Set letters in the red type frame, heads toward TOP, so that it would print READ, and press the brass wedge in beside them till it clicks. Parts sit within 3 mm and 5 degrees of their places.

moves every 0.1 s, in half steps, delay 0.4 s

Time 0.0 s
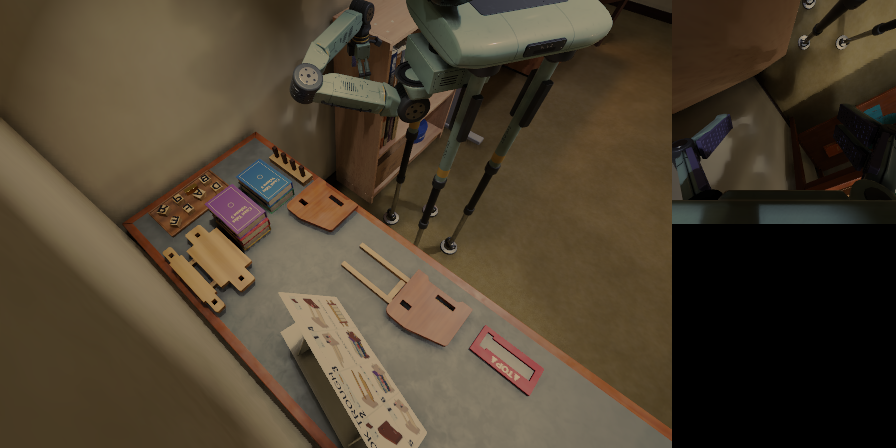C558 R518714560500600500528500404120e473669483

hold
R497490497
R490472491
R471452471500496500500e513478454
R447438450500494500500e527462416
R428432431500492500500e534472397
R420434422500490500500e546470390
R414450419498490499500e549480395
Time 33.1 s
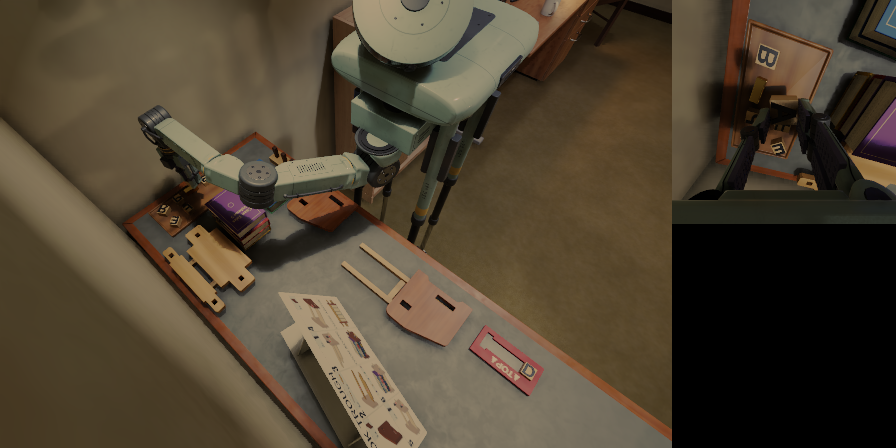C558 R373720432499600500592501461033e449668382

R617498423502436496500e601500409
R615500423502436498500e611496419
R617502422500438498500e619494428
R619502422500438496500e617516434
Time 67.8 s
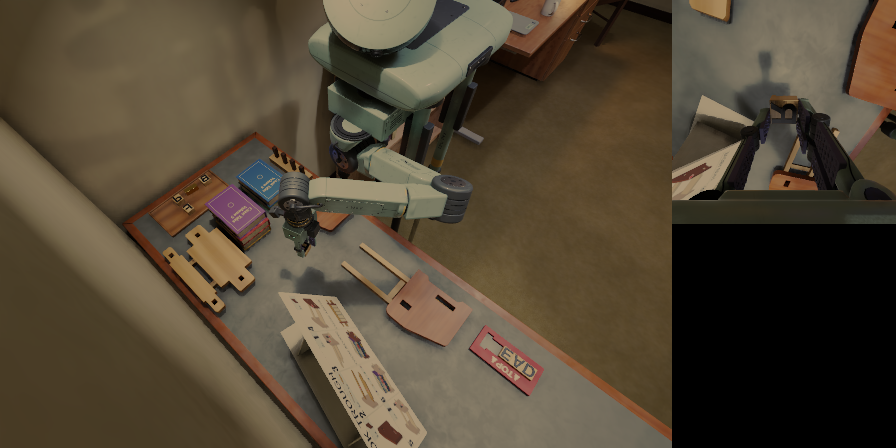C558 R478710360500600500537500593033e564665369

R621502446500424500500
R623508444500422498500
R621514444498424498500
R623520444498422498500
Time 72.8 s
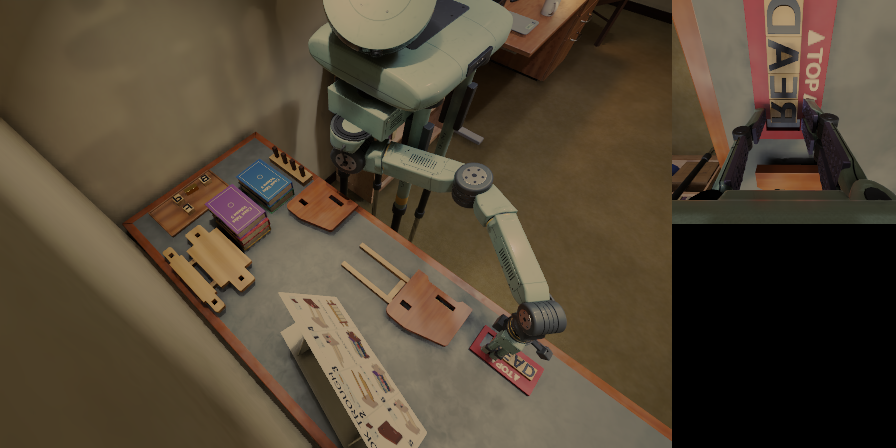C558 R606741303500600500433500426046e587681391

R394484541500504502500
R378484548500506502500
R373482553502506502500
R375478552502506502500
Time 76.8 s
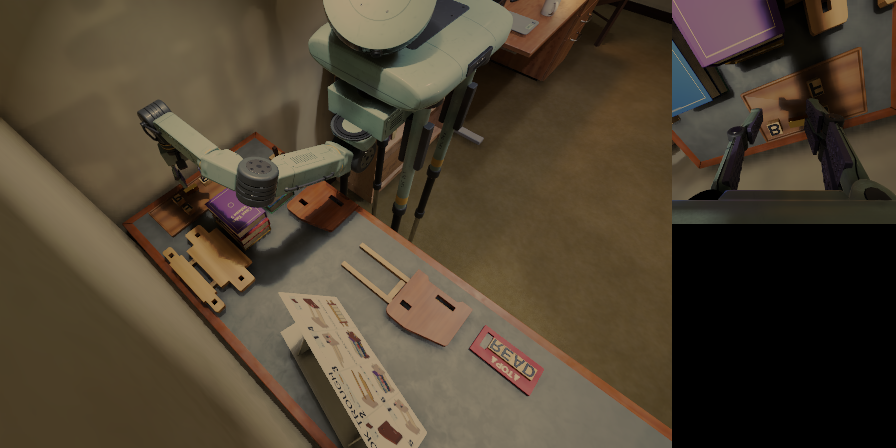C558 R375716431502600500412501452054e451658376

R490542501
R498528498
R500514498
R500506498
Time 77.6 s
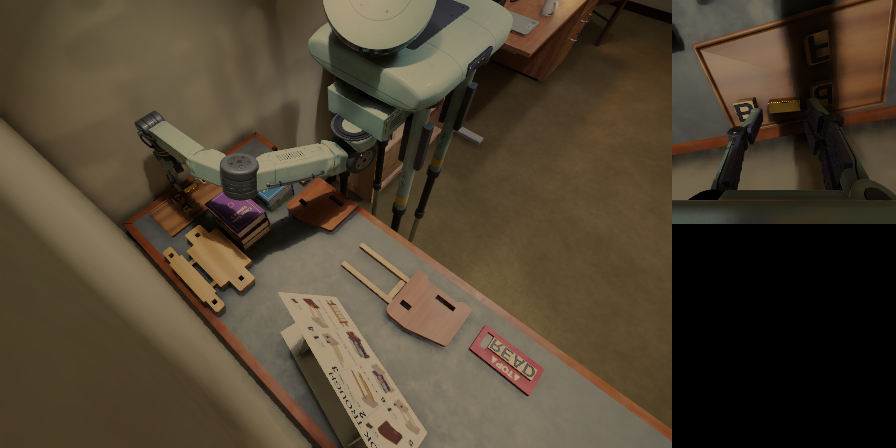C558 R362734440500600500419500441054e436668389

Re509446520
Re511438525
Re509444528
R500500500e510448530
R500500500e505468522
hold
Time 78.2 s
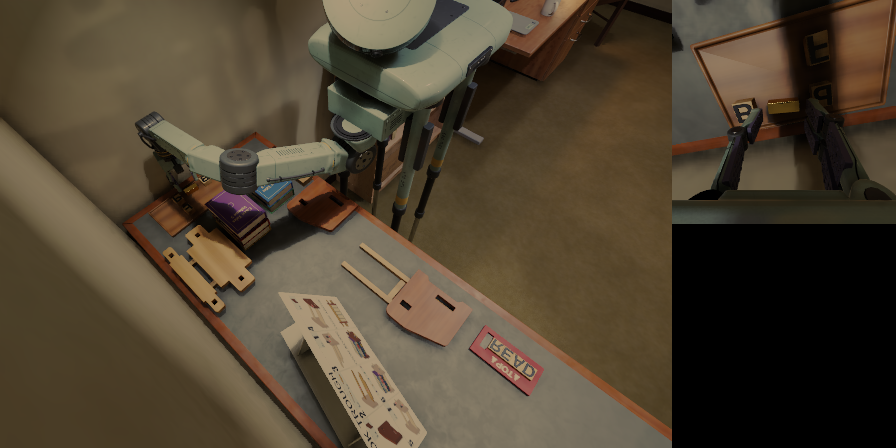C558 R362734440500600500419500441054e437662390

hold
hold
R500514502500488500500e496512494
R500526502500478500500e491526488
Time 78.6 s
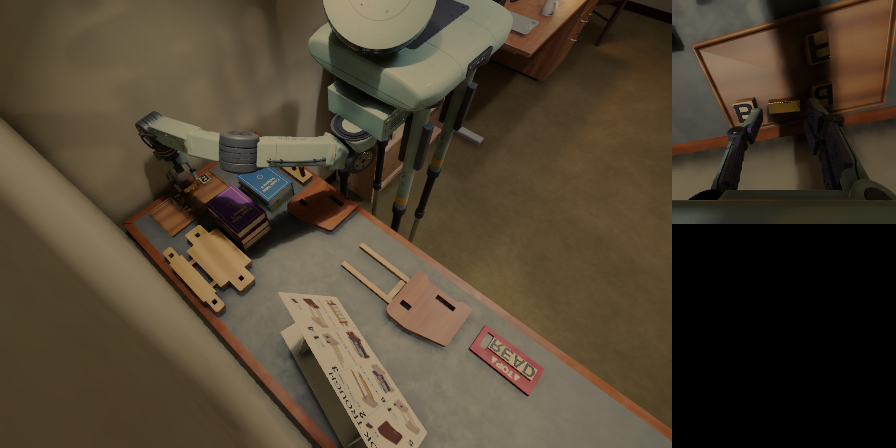C558 R362734440500600500419500441054e439652396

R500530502500482500500
R500524500
R500520500
R500520500
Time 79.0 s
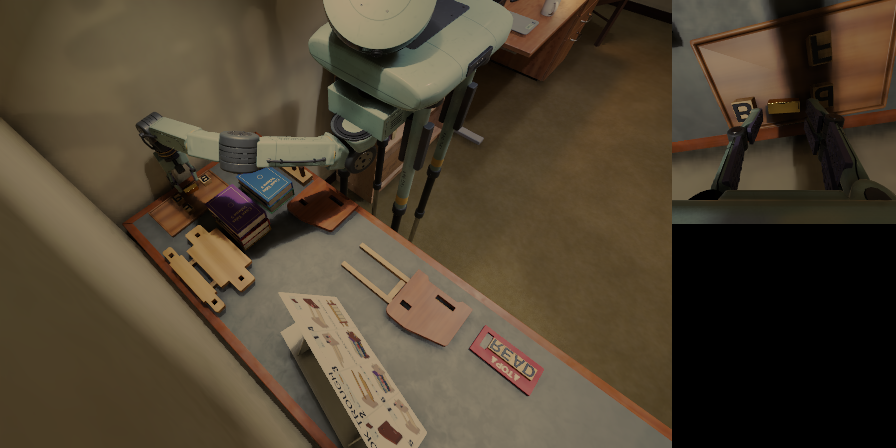C558 R362736440500600500423500437054e438653396

R500518500
R500512500
R500506500
hold
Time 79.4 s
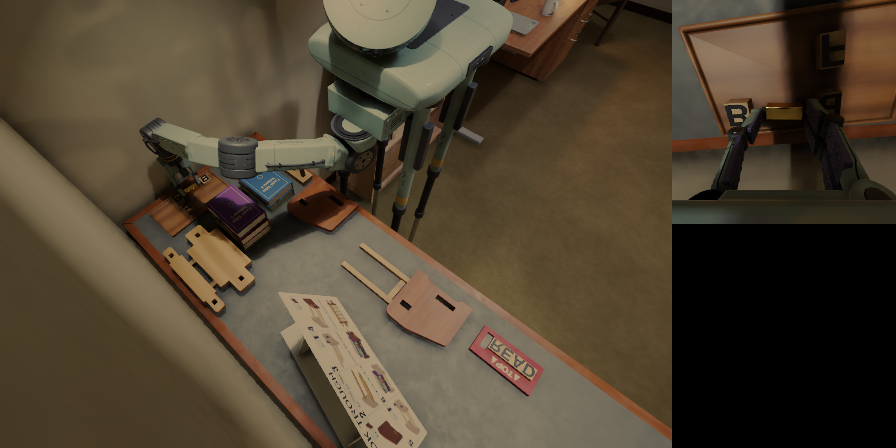C558 R362741440500600500426500433054e437657395

hold
R500500500500500500482
hold
hold
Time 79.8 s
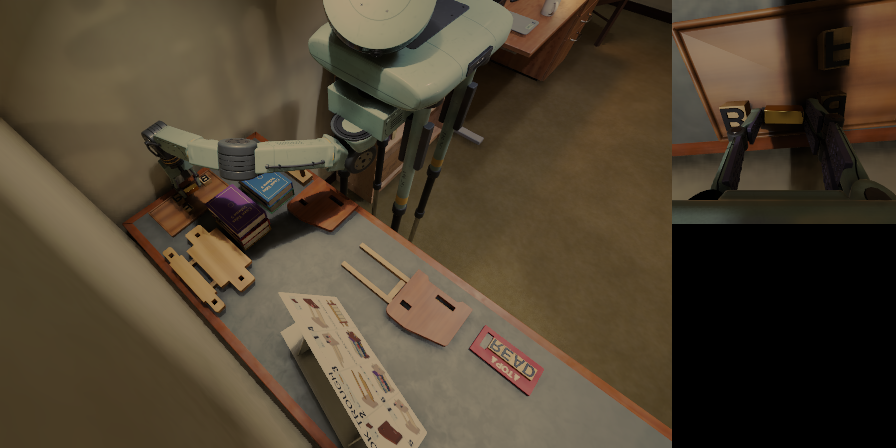C558 R362743440500600500426500433054e437658395

hold
hold
hold
R500496500
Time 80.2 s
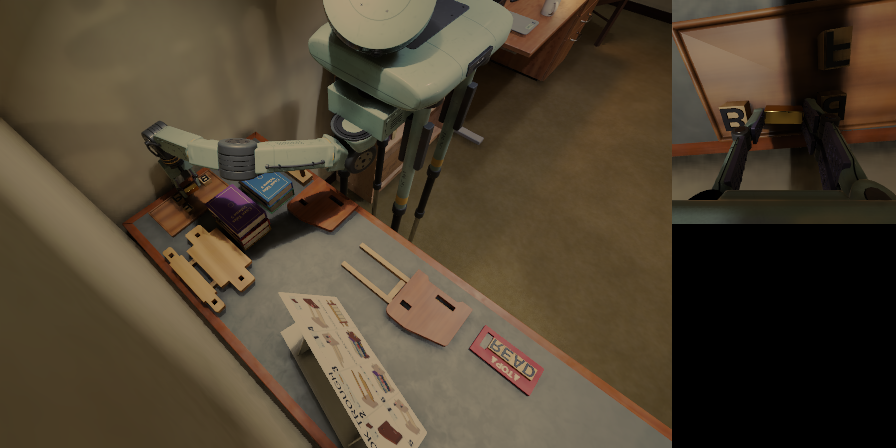C558 R362743440500600500426500433048e437658395

R500484500
R500468500
R500452500
R500444500
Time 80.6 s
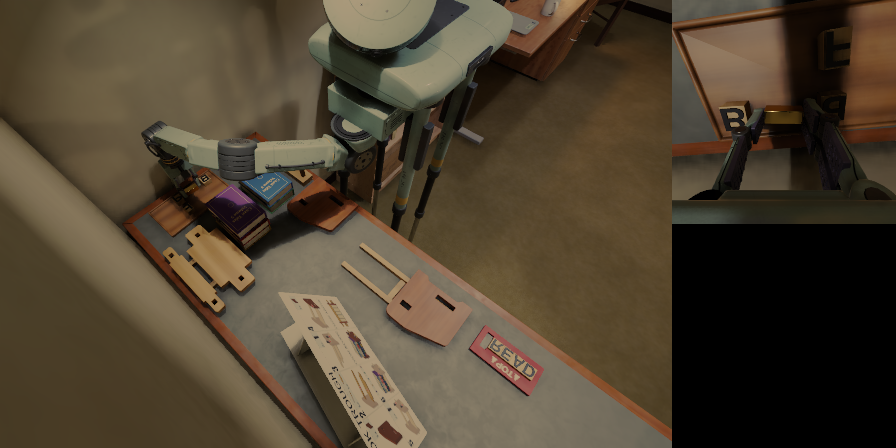C558 R362743440500600500426500433047e437658395

R500462500
R500486500
hold
hold
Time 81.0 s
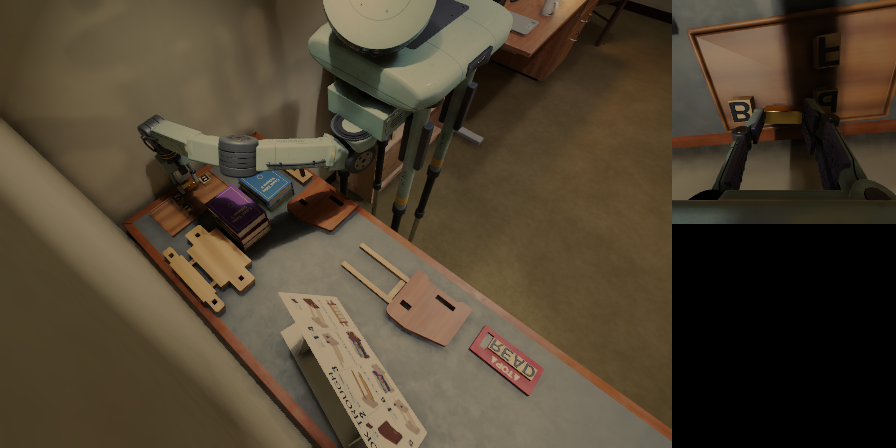C558 R362737440500600500426500433047e438655395

R500482500e502506494
R500464500e503510488
R506446496500502500500e507510480
R517436487500508500500e512510469
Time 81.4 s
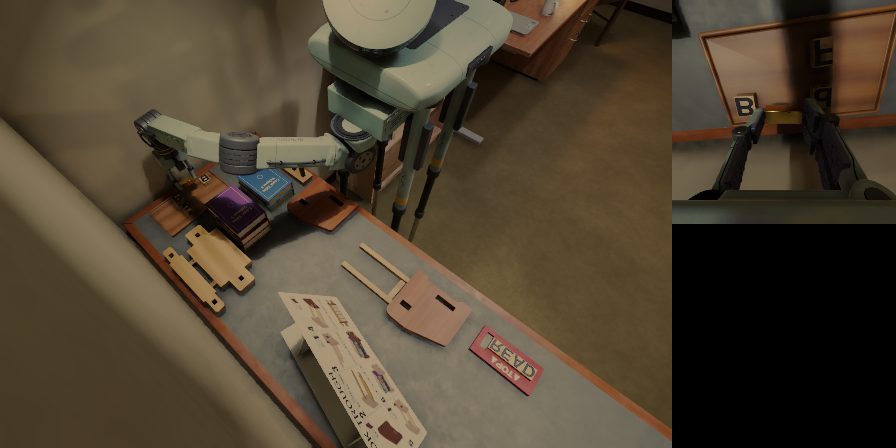C558 R362732440500600500426500433047e439653395

R544432468500516500500e533508444
R569436446500524498500e554506425
R590446429500528498500e576496414
R604460423500528498500e585510408
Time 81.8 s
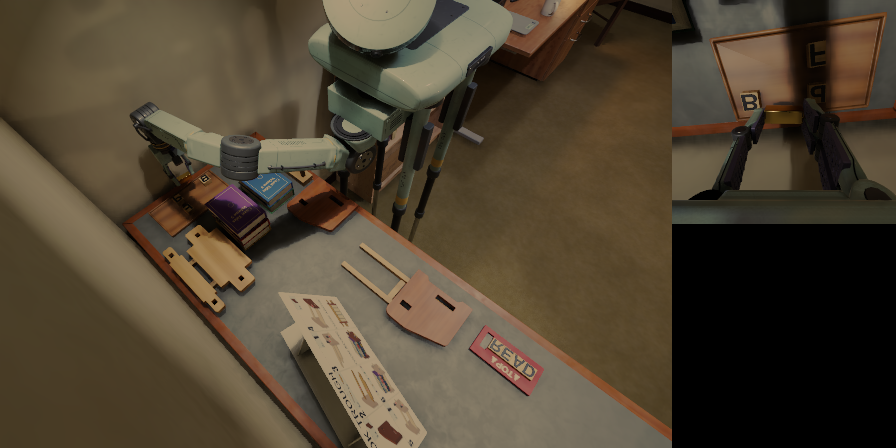C558 R363724440500600500425500434047e439655393

R610478418500520498500e595516409
R610492418500512496500e604512419
R610498420500502496500
R612500420500496496500
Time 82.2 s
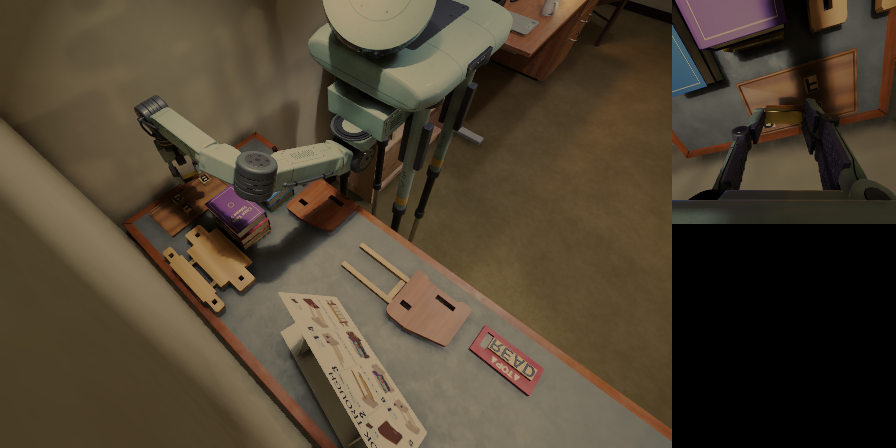C558 R378711428499600500415499447047e450655378

R612502420502494498500
R614502418502494498500e630516457
R612502420500494498500
R612502424500494496500e637506485
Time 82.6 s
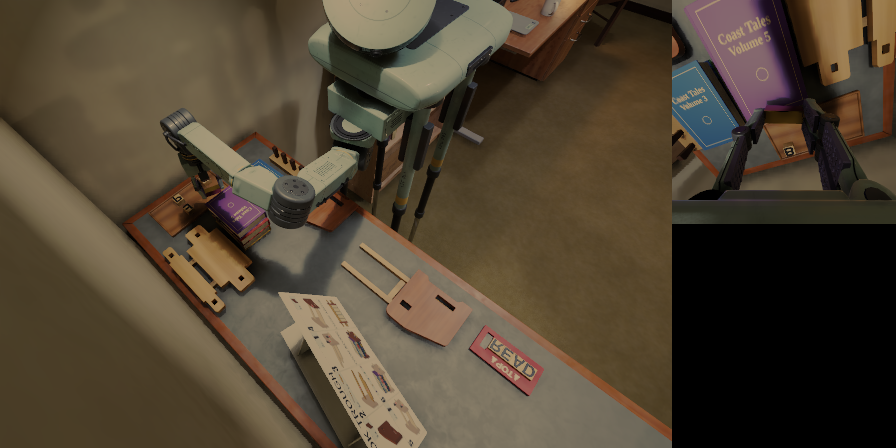C558 R401709411499600500412499453047e473657361

R616502424500494496500
R616500424500494498500
R612500426500494498500
R616502424502494498500
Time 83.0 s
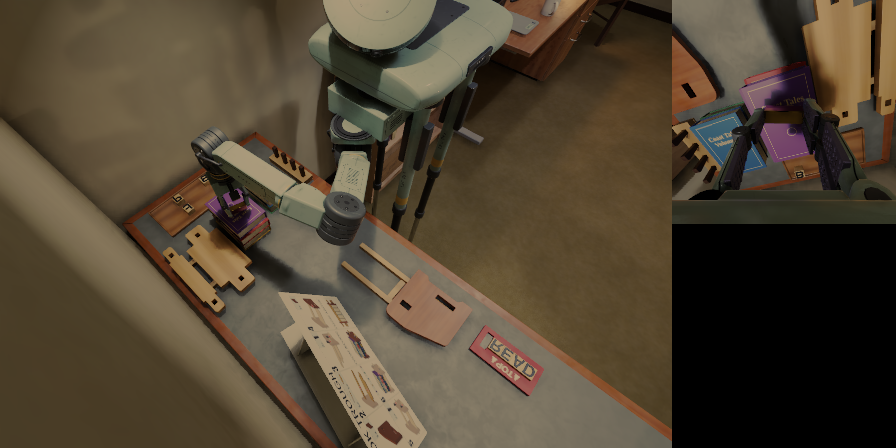C558 R425709394499600500414499449047e500660352

R616502428502494498500e637514547
R617500430500494498500e629512557
R617500432500494498500e622502572
R617500432500494498500e610502578
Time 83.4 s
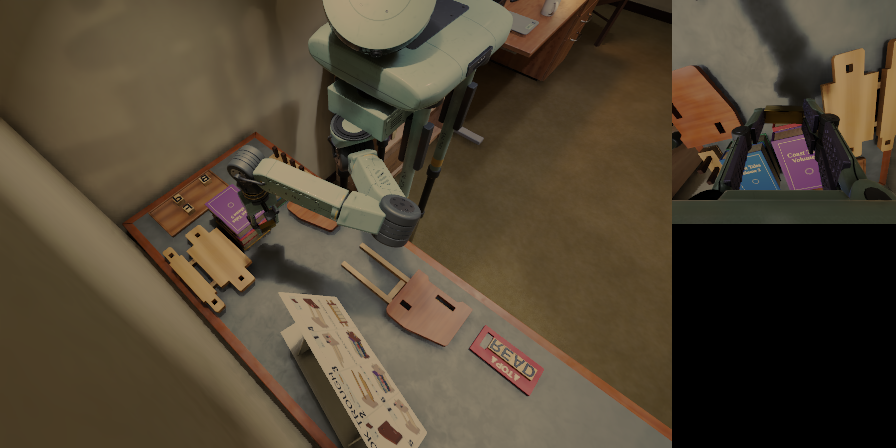C558 R449709378499600500416499445047e531663352

R621500432500494498500e603490591
R621500436500494498500e589496590
R621500436500494498500e575486592
R617500438500494498500e560492583
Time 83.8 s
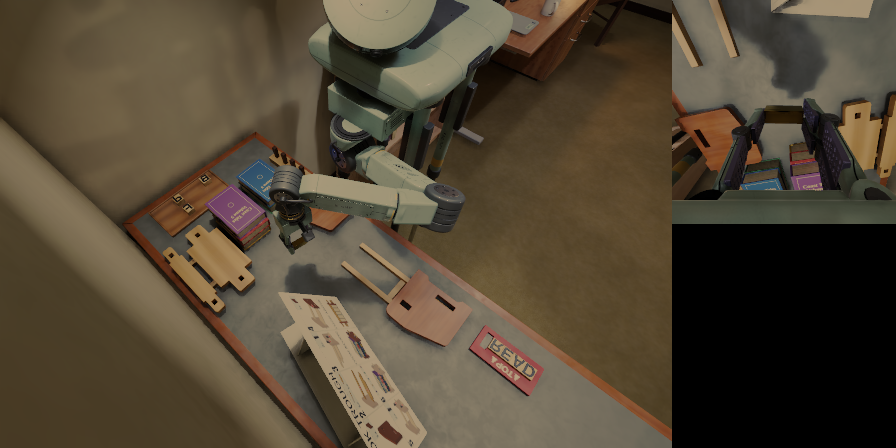C558 R473710364499600500419499442047e559667364

R623500438500494498500e552506573
R623504442500494498500e543510566
R621510442500494500500e535510558
R621516444500494500500e525492557
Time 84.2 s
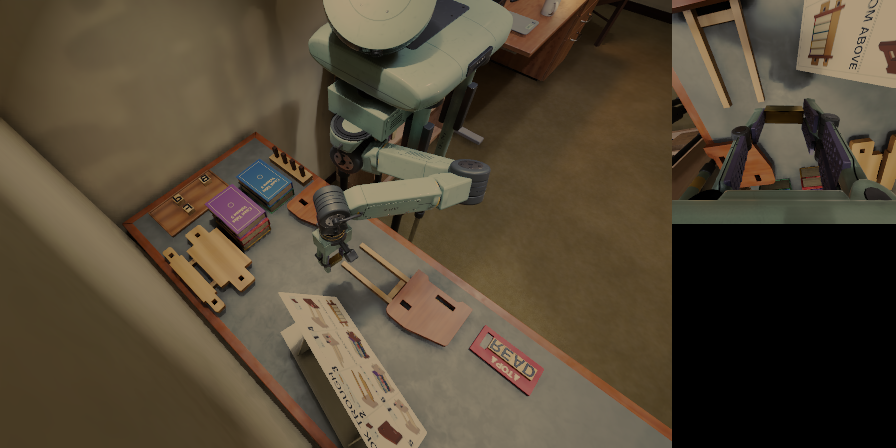C558 R498710350500600500421500438047e578666383

R623524444498494498500e521496549
R627528443498494498500
R625532446498494498500
R623536448500494498500
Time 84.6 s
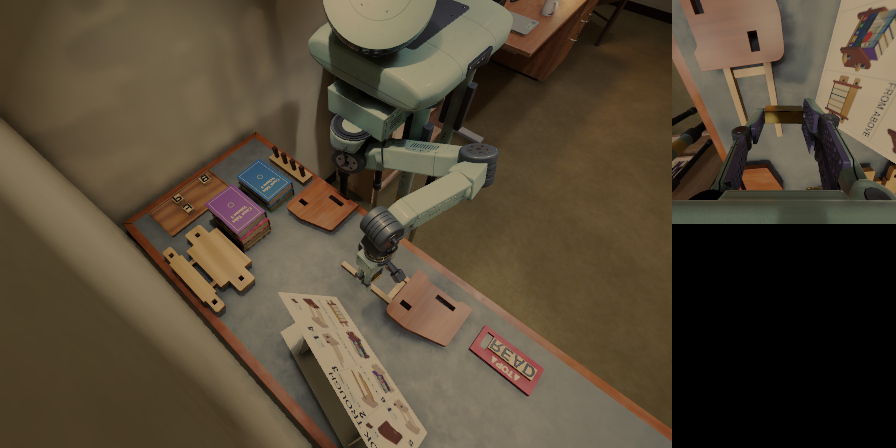C558 R521710339499600501424500435047e588668397

R623536448500494498500
R625536448498494500500
R627536447498494498500
R625536448498494498500
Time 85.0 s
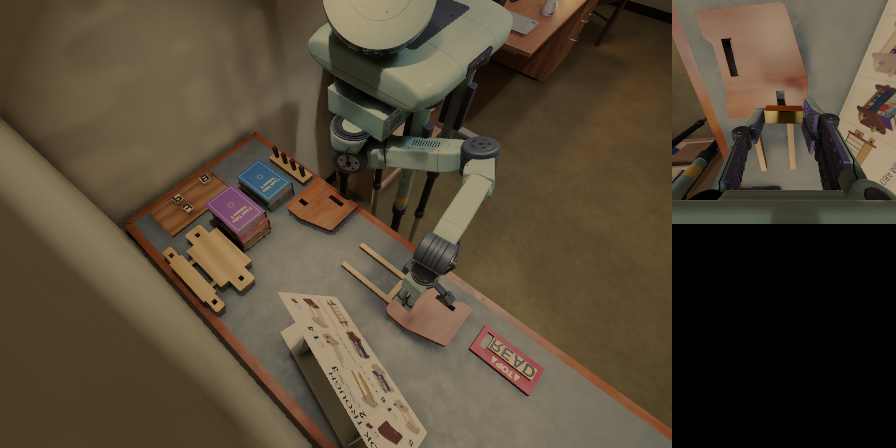C558 R551717326500600501427500432047e592670405

R620534450498494498500
R612530454498494498500
R586522464
R563518471500498498500
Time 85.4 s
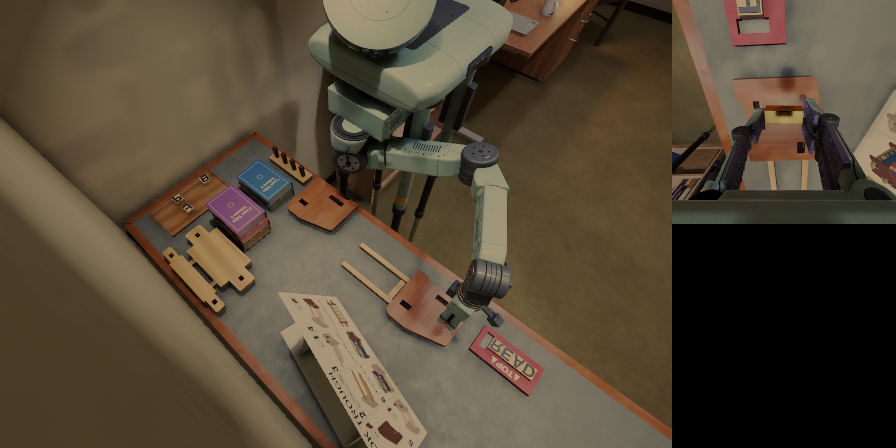C558 R578724316499600501430500428047e593675404

R535518480
R514520491
R502520496
R498518498
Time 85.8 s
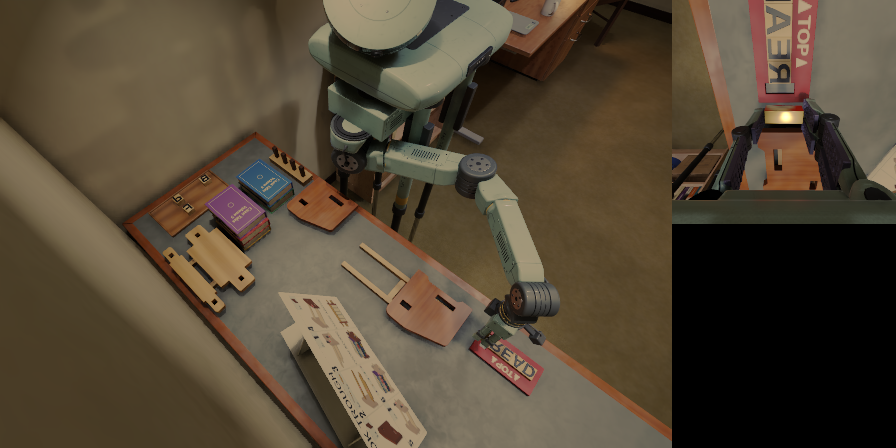C558 R599730308499600500433500426047e591679398

R498512498
R498506500
hold
R500500500
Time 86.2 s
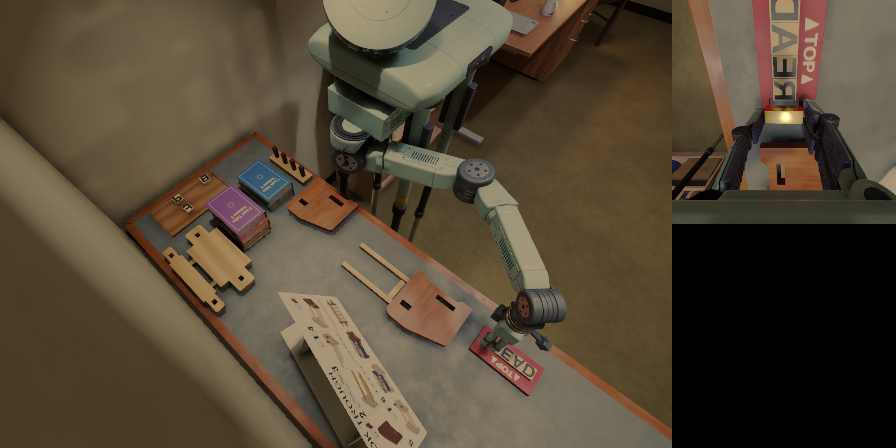C558 R603734306500600500433500426047e590681395

hold
hold
R500506500496498504500
R500514500490498507500
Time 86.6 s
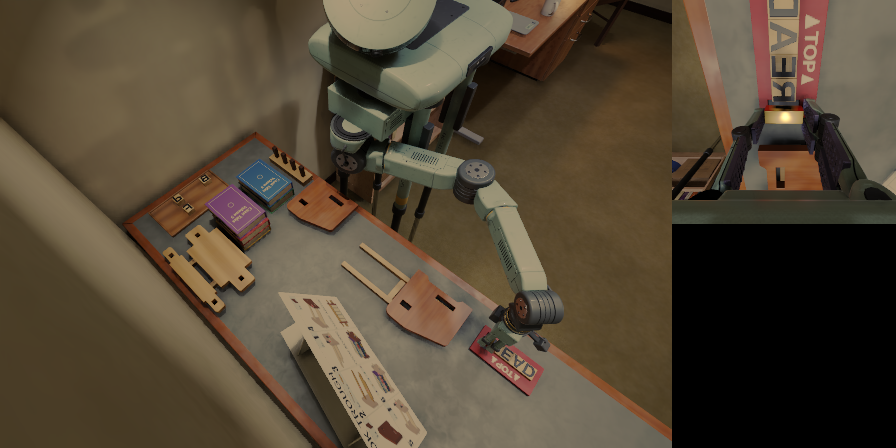C558 R602735306500600500433500426047e590682395

R504518500490500509500
R504516500492500506500
R502514500
R502510500
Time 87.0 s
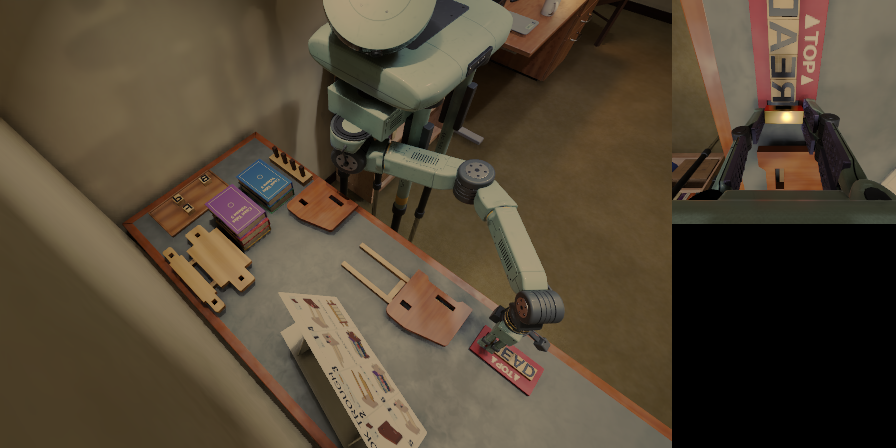C558 R602736306498600499434498425047e590682395

R504506502500500500500
R504506504
R502508502504500498500
R500510500508500494500
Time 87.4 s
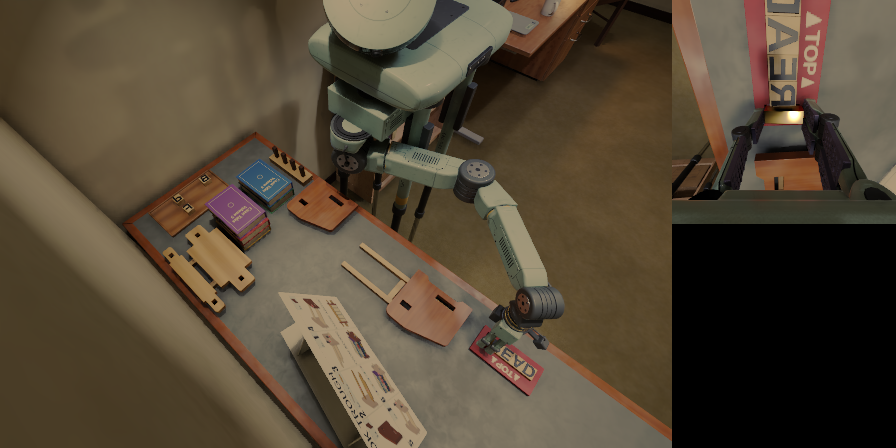C558 R603739306495600494434492426047e592686399

R498512498510500491500
R498514498508498494500
hold
R498512500502500500500
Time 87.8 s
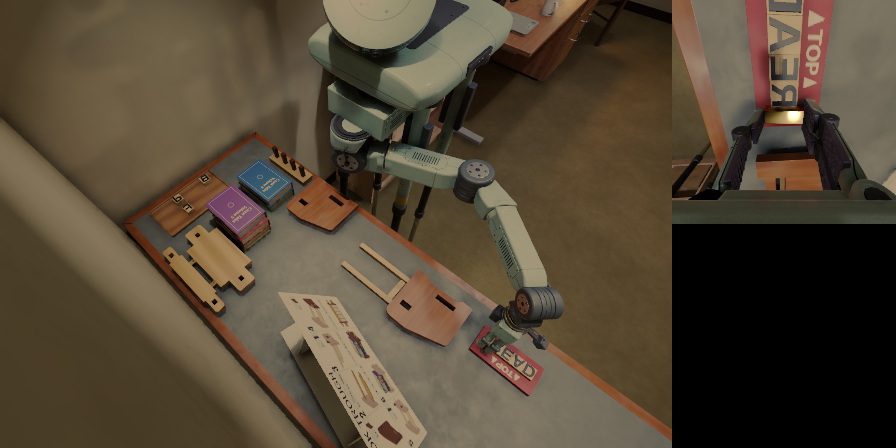C558 R603740306496600495433494426047e592686398

hold
hold
R500502500
R500496500
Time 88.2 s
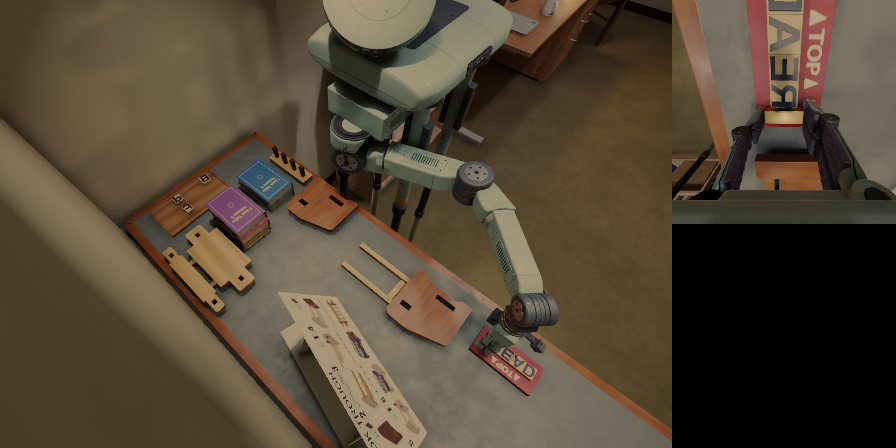C558 R603740306500600500434500425047e590685395

R498492500
hold
hold
hold
hold
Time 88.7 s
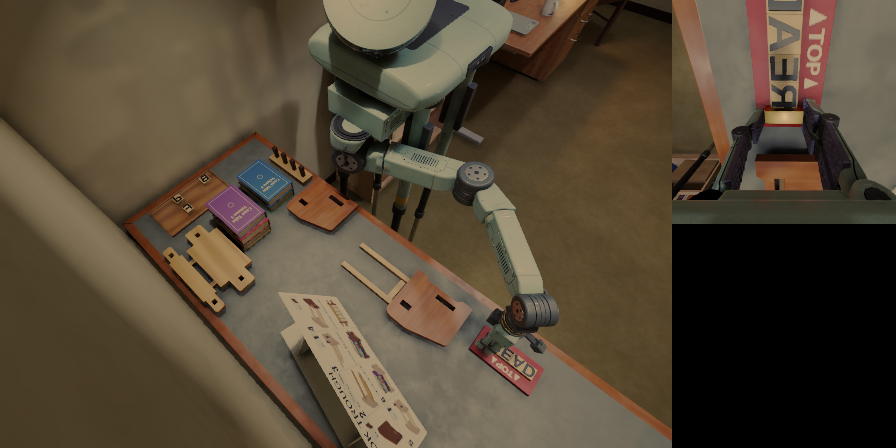C558 R603740306500600500434500425047e590684395

R502498500496500504500
R504500500492500506500
R504504502492500506500
R504506502494500504500
hold
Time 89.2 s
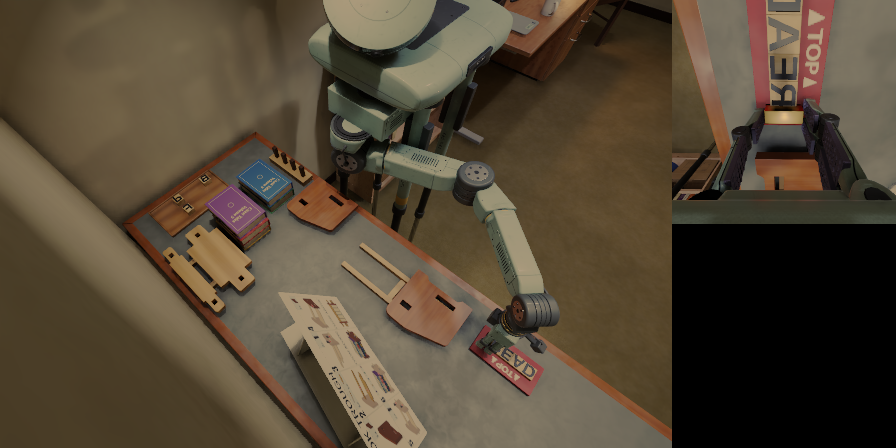C558 R602740306500600500434500425047e590684395

R504506502
R502508502504500496500
R500510502506500494500
R498512500508500494500
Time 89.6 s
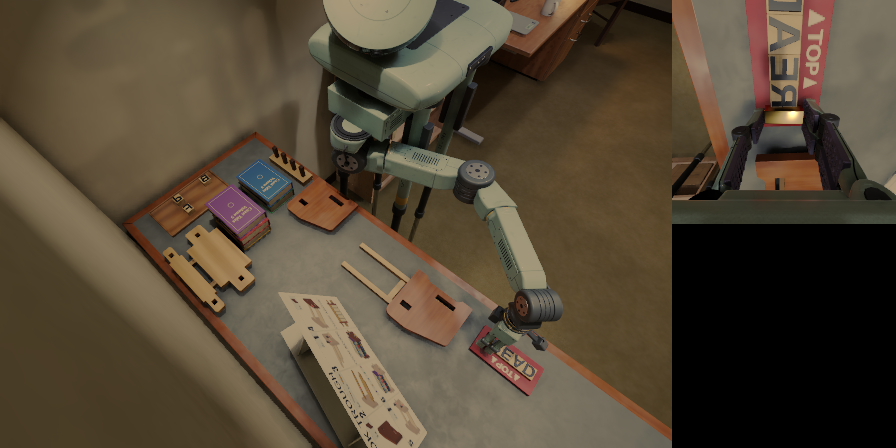C558 R603740306496600496434494425047e592686398

R498512500506500496500
R498512500
hold
hold
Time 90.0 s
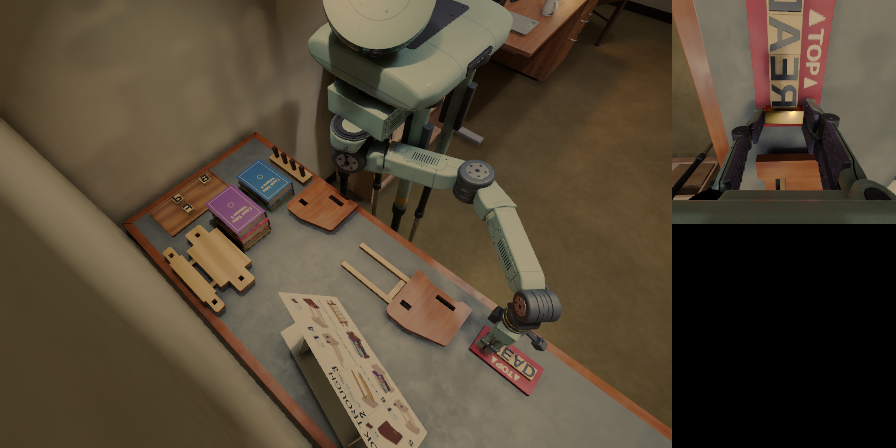C558 R603740306498600497433497426047e591685397

R500504502500500504500
R500498502498500506500
R500496502494498506500
R500496500492498506500
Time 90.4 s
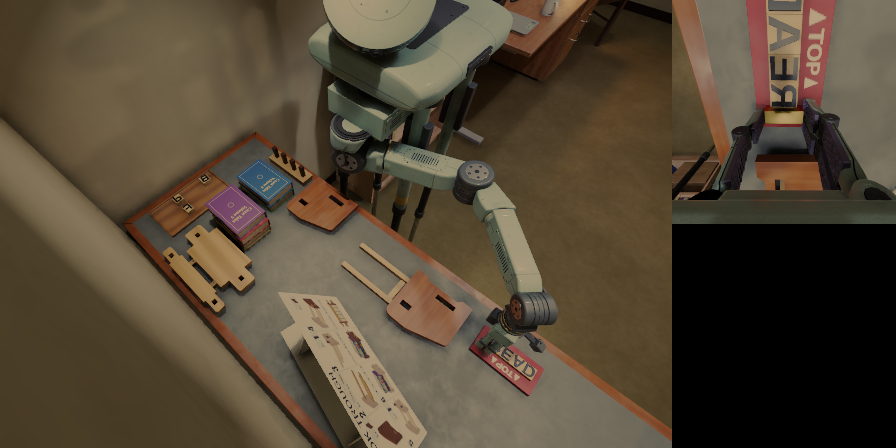C558 R603741306501600499433500426047e591684396

R500498500494500506500
R500500502496502504500
R502502502
R502502504
